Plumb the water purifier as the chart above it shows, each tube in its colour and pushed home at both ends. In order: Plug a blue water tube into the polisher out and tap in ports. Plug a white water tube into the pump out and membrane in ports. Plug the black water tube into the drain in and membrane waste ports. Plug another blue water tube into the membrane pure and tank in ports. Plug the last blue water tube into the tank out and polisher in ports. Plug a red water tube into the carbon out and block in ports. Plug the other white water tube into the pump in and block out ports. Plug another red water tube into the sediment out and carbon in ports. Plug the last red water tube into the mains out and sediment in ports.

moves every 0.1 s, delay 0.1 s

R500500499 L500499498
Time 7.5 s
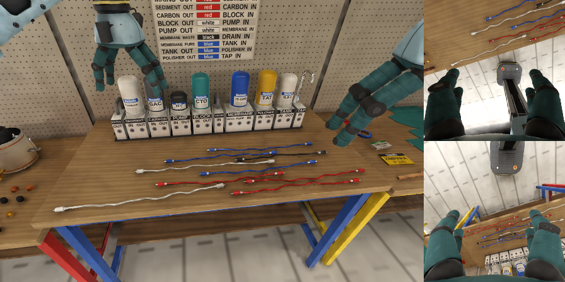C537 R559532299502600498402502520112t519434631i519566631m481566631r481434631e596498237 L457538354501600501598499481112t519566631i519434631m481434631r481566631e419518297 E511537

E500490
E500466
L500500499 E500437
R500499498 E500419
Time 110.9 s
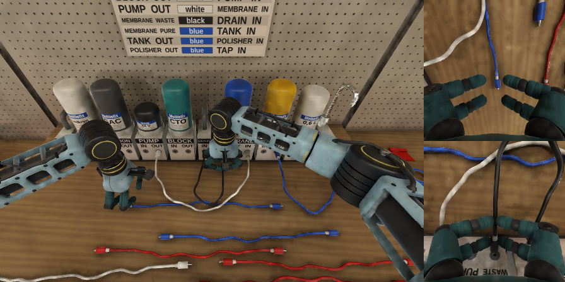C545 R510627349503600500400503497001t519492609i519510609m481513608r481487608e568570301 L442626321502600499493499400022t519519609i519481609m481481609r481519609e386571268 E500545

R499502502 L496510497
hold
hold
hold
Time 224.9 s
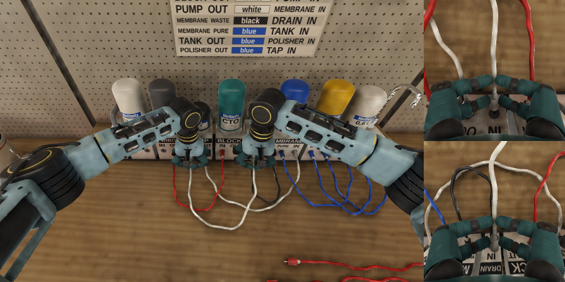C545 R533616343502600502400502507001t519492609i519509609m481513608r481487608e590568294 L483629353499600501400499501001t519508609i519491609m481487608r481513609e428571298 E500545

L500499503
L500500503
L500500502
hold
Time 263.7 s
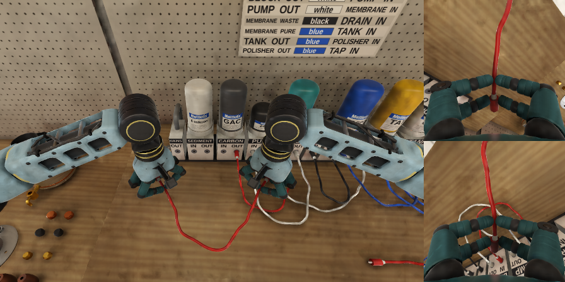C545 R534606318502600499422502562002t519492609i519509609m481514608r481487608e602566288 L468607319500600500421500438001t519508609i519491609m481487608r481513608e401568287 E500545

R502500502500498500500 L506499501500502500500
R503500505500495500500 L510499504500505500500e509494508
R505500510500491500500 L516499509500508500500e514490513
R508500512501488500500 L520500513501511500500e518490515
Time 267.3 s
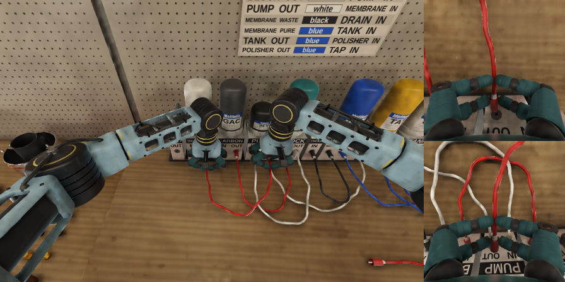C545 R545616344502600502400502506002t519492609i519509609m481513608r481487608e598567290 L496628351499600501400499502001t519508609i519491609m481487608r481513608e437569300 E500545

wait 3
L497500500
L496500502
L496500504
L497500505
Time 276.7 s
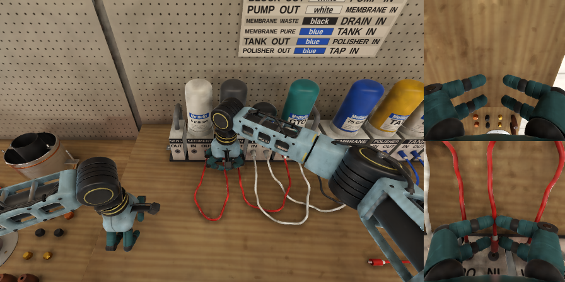C544 R512628351502600500400502497001t519492609i519509609m481513608r481487608e569571301 L449629300502600500500500400022t519519609i519481609m481482609r481519609e383571263 E500545

L501500499
hold
hold
hold
R502499499 L502500499
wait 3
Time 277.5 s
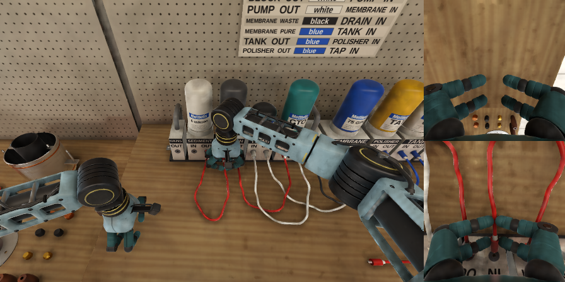C544 R512628351502600501400502497001t519492609i519509609m481513608r481487608e569571301 L449629300502600499500499400022t519519609i519481609m481482609r481519609e383571263 E500545

hold
R501499500
R501499501
R500499502
R500499503
R500499504
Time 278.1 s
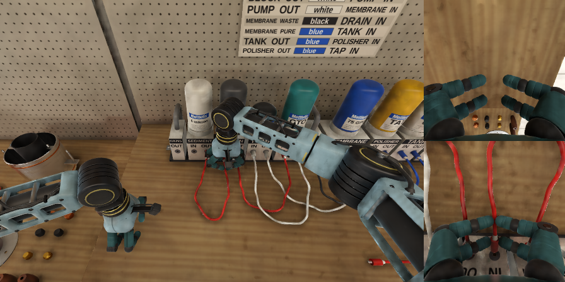C544 R512628351502600500400502497001t519492609i519509609m481513608r481487608e568571301 L449629300502600499500499400022t519519609i519481609m481482609r481519609e383571263 E500545

R501499504
R501500504
R500499503
hold
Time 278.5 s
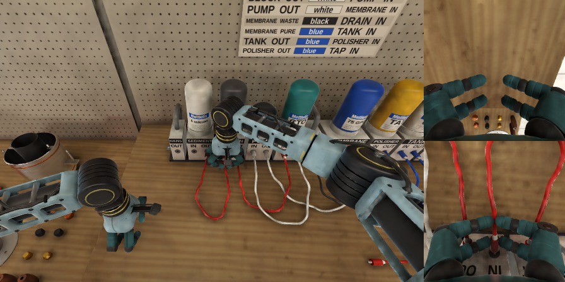C544 R512628353502600500400502497001t519492609i519509609m481513608r481488608e567571301 L449629300502600499500499400022t519519609i519481609m481482609r481519609e383571263 E500545

hold
hold
R501500501
R501501502
R500501503
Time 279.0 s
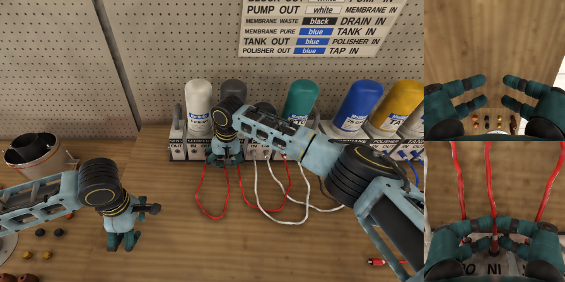C544 R512627353502600501400502497001t519492609i519509609m481513608r481488608e566570301 L449629300502600499500499400022t519519609i519481609m481482609r481519609e383571263 E500545

R500500504
R500500505
R500499506
R500499506
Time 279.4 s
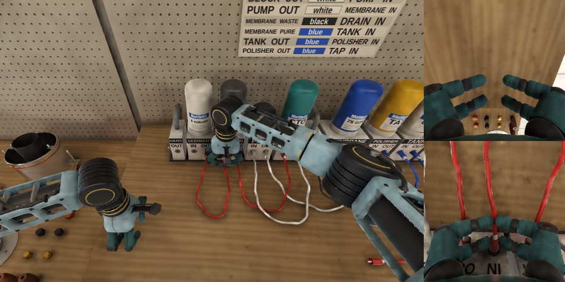C544 R512628355502600501400502497001t519492609i519509609m481513608r481488608e565570302 L449629301502600499500499400022t519519609i519481609m481482609r481519609e383572264 E500545

R501499506
R501500507
R502500507
hold
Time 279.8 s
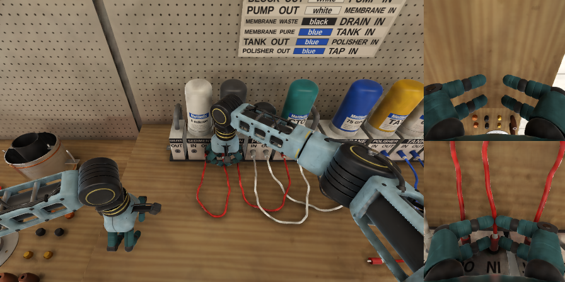C544 R512628356502600501400502497001t519492609i519509609m481513608r481488608e564570302 L449629301502600500500500400022t519519609i519481609m481482609r481519609e383572264 E500545

R501500504
hold
hold
R501500503
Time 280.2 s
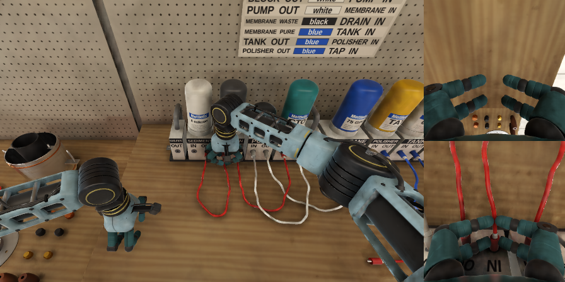C544 R512628357502600501400502497001t519492609i519509609m481513608r481488608e564570302 L449629301502600500500500400022t519519609i519481609m481482609r481519609e383572264 E500545

hold
R501500502
R501500499
R500500498
R500500496
R500500495
R500500494
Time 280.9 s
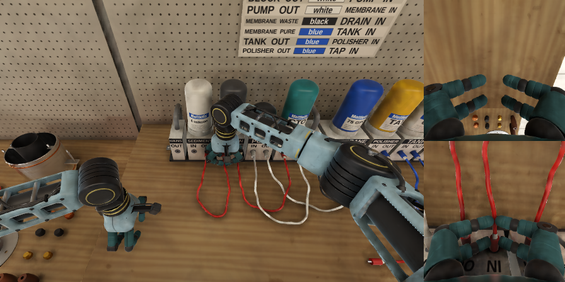C544 R512628356502600501400502497001t519492609i519509609m481513608r481488608e564570302 L449630301502600499500499400022t519519609i519481609m481482609r481519609e383572263 E500545

R500500494
hold
hold
hold
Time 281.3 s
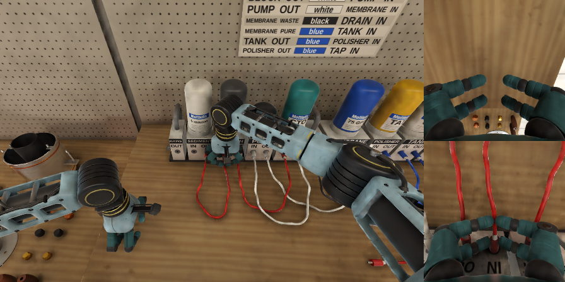C545 R512628354502600501400502497001t519492609i519509609m481513608r481488608e565570301 L449630300502600499500499400022t519519609i519481609m481482609r481519609e383571262 E500545

R500499497
R500499498t500500499i500499498m500499500r500501500
Rt500495499i500504499m500502500r500498500
R500499498t500492500i500507500m500504501r500496501
Rt500492500i500507500m500504501r500496501
Rt500495501r500496501
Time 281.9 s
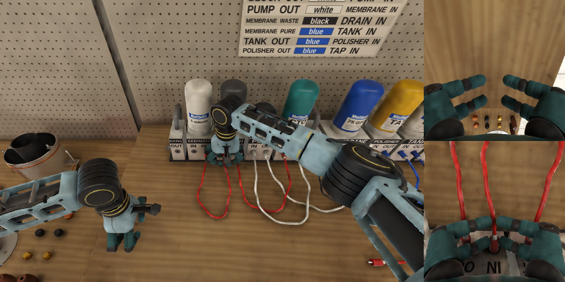C545 R512627355502600500400502497008t519488609i519512609m481514608r481486608e565570301 L449629300502600499500499400022t519519609i519481609m481482609r481519609e383571263 E500545

Rt500498500r500498501
hold
R501495499t500499500i500502500m500502500r500499500
R501488499501501500500
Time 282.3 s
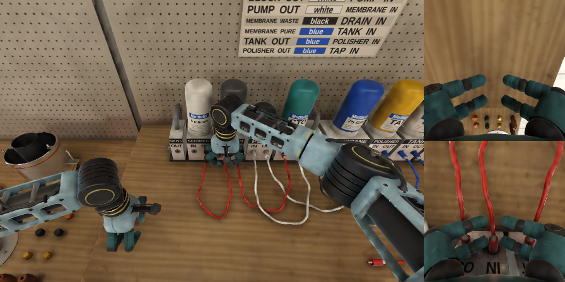C545 R512628355502600500400502497017t519483609i519517609m481517609r481483609e565570301 L449630300502600499500499400022t519519609i519481609m481482609r481519609e383571263 E500545

R501479497501503501500t500498500i500502500m500502500r500498500
R501473494501505501500e507488503
R503470485500510500500r500499500
R507470474498515500500
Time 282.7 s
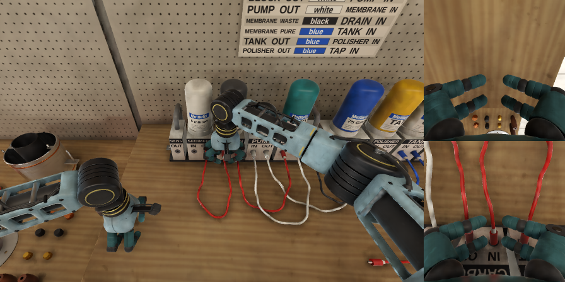C545 R512622354502600501400502499021t519481609i519518609m481519609r481481609e567568301 L449629300502600499500499400022t519519609i519481609m481482609r481519609e383571263 E500545

R511475465497518500500
R514483463497520500500
R515492466498521500500
R514497469499521500500
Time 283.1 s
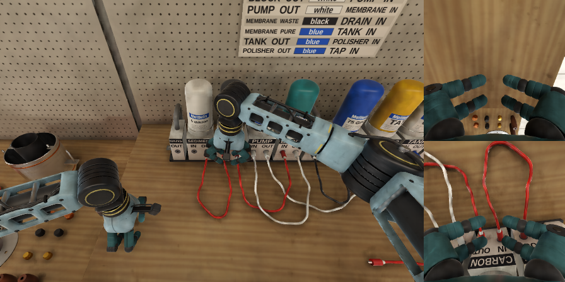C544 R514614344502600500402502519022t519481609i519519609m481519609r481481609e577567300 L449630300502600499500499400022t519519609i519481609m481482609r481519609e383571263 E500545

R515500472499521500500
R517501475499521500500
R519501477499521500500
R521501478499520500500
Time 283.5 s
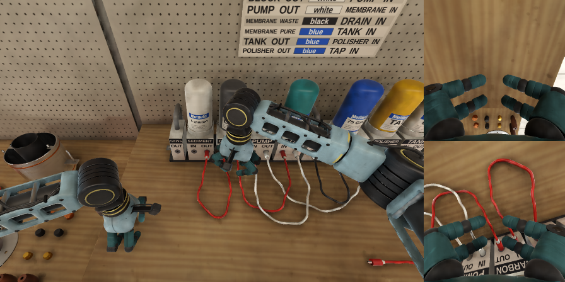C544 R518614336501600499408502539022t519481609i519519609m481519609r481481609e583569298 L449630300502600499500499400022t519519609i519481609m481482609r481519609e383571263 E500545

R523501479499520500500
R523501481499520500500
R523502482499521500500e524501487
R523502483499521500500
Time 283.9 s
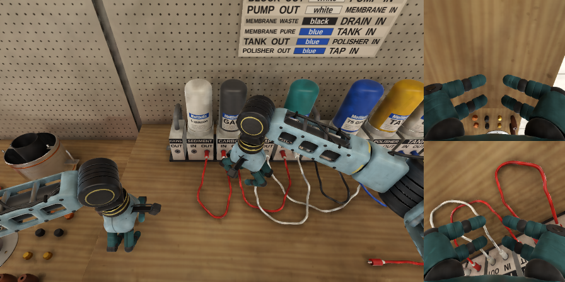C544 R524614329501600499419502558022t519481609i519519609m481519609r481481609e590571294 L449630300502600499500499400022t519519609i519481609m481482609r481519609e383571263 E500545

R523503482499521500500
R523502481499520500500
R523502480500520500500
R523502480500520500500
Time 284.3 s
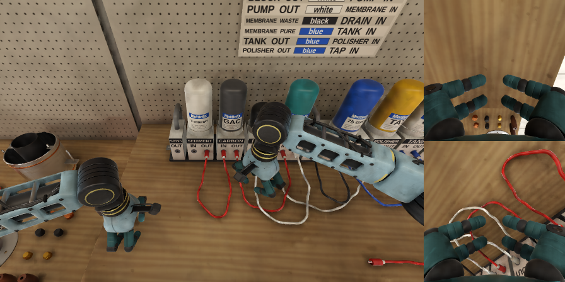C544 R532615323500600498437502577022t519481609i519519609m481519609r481481609e600571288 L449629300502600499500499400022t519519609i519481609m481482609r481519609e383571263 E500545

R522504479500520500500
R521505478499520500500
R520507475499520500500
R520510474499520500500
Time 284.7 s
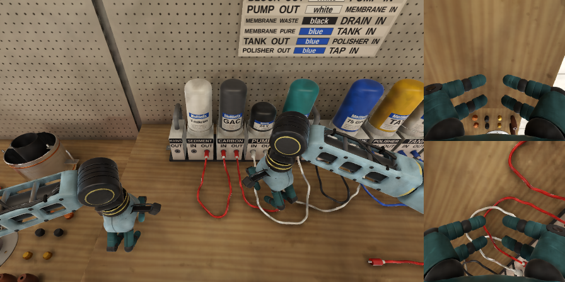C544 R538616317499600498455501590022t519481609i519519609m481519609r481481609e607572281 L449629300502600499500499400022t519519609i519481609m481482609r481519609e383571263 E500545

R520513472499520500500
R519516472500520500500
R520518472500520500500
R520520472500520500500
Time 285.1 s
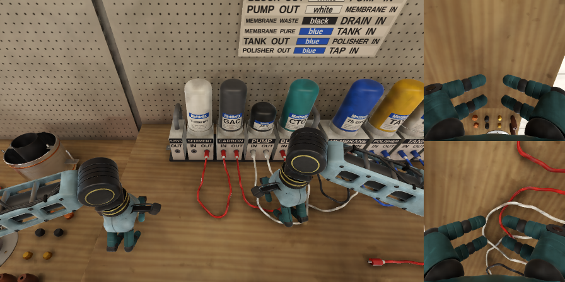C544 R544620310499600498474501596022t519481609i519519609m481519609r481481609e612572275 L449629300502600499500499400022t519519609i519481609m481482609r481519609e383571263 E500545

R520519474499519500500
R517516477499516500500
R512511483499511500500
hold
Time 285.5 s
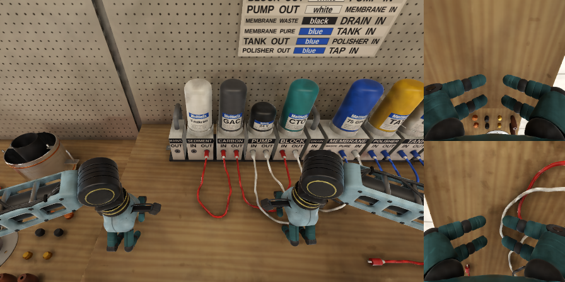C544 R550626301498600498496502600022t519481609i519519609m481519609r481481609e619571265 L449629301502600499500499400022t519519609i519481609m481482609r481519609e383571263 E500545

hold
hold
R500500499
hold
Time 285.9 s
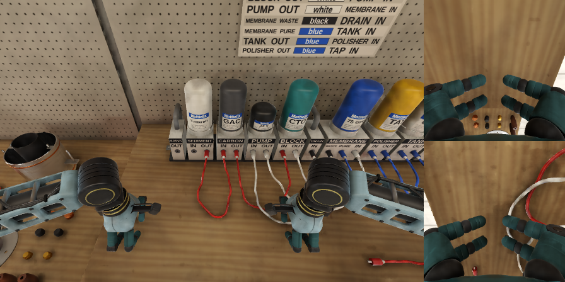C544 R551627300498600498500502600022t519481609i519519609m481519609r481481609e619571264 L449629301502600499500499400022t519519609i519481609m481482609r481519609e383571263 E500545

hold
hold
R500500499
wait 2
B500499500
B499494500
B499487500
B498480500
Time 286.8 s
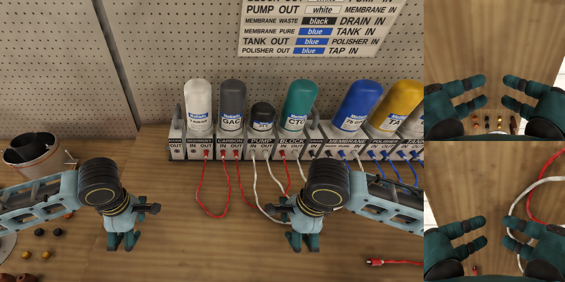C544 R552627299499600498500502600022t519481609i519519609m481519609r481481609e620571264 L450630300502600499500499400022t519519609i519481609m481482609r481519609e383571263 E500545

B497474500
B496468500
R501500499 L501499499 B496462500
Le500497502 B496456500
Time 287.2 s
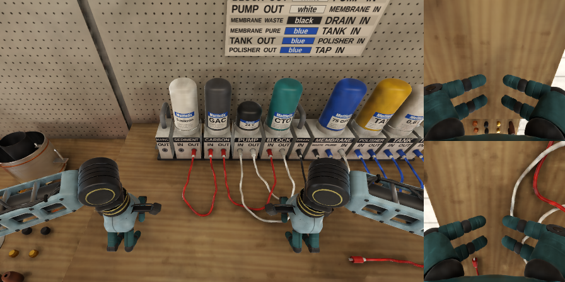C544 R551628299498600498500502600022t519481609i519519609m481519609r481481609e618571264 L449629300502600499500499400022t519519609i519481609m481482609r481519609e381571264 E500545

B495451500
B494446500
B494442500
B494438500
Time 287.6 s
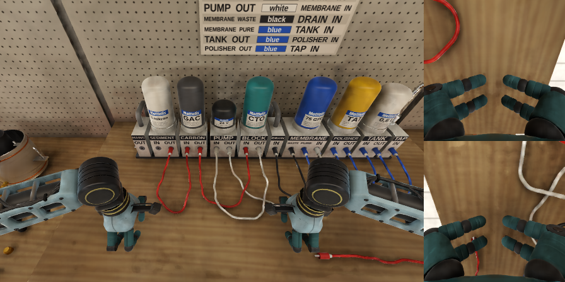C544 R551627300498600498500502600022t519481609i519519609m481519609r481481609e620571264 L449629301502600499500499400022t519519609i519481609m481482609r481519609e383570264 E500545

B493435500
B493432500
B493430500
B493429500
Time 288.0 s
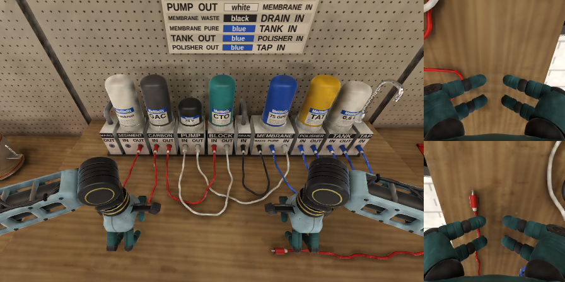C544 R551627300498600498500502600022t519481609i519519609m481519609r481481609e616571265 L449629301502600499500499400022t519519609i519481609m481482609r481519609e379570264 E500545

B492428500
B492427500
B493428501
B493429501
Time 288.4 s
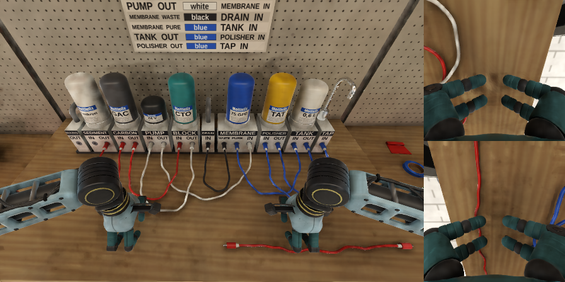C544 R551627300498600498500502600022t519481609i519519609m481519609r481481609e619571265 L449629301502600499500499400022t519519609i519481609m481482609r481519609e383570264 E500545

B493431500
B493434500
B493437500
B493440500
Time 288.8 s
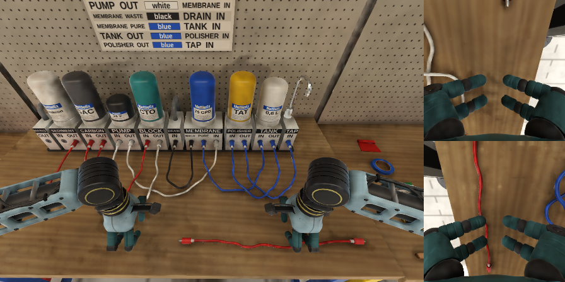C544 R551627300498600498500502600022t519481609i519519609m481519609r481481609e615571265 L449629301502600499500499400022t519519609i519481609m481482609r481519609e379570264 E500545

B494444500
B495448500
B495453500
B496459500
